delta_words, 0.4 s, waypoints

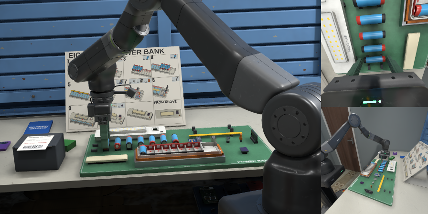R -183 435 1268, 0 100 -1, 7 -1 -100, 73. Camera 476, -1 26 97, 100 4 0

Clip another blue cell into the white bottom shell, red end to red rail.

R right 0 close 22
